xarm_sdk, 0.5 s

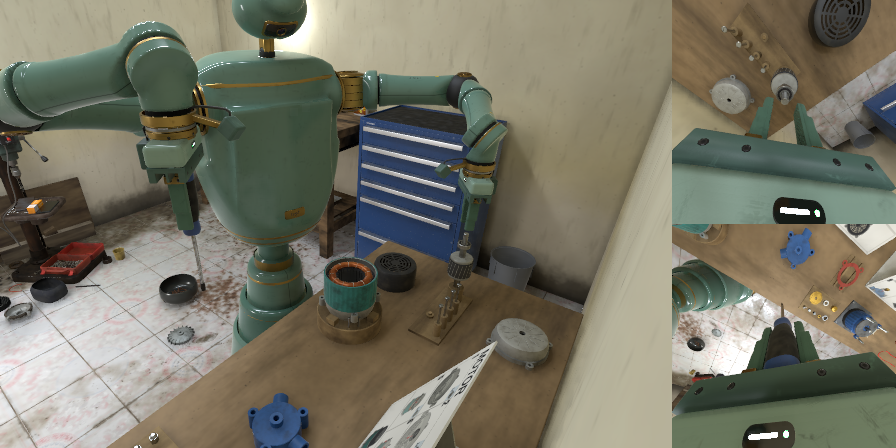R 424 -332 413, 0 0 -100, 87 -49 0, 29. L 476 287 245, -1 0 -100, -79 62 1, 30. Base. Camera 971 -456 676, -72 52 -47, 58 82 1
right.set_servo_cartesian([424.4, -332.3, 413.1, 180.0, -0.3, 60.4])
right.set_gripper_position(225)
left.set_servo_cartesian([475.6, 286.5, 245.5, 179.6, 0.0, -128.1])
left.set_gripper_position(235)
base.move(0.0, 0.0, 0.0)

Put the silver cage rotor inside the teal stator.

right.set_servo_cartesian([424.5, -332.3, 413.4, 180.0, -0.3, 60.4])
right.set_gripper_position(146)
left.set_servo_cartesian([475.9, 290.8, 200.0, 179.9, 0.2, -128.1])
